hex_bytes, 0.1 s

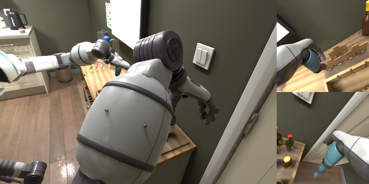R 158 329 363, 0 100 0, 99 0 17, 119, tips 21 -13 152, 30 130 154, 6 130 155. L -75 487 896, 6 100 3, -91 7 -42, 15, tips 21 -40 153, 30 -75 154, 6 -76 154. Base. Camera 1397, 2 54 84, 100 -4 0

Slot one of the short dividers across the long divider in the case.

8008008008008008000008008008008008008008008008007E97D38087F38027F4E08800800800800800800800800800800800800
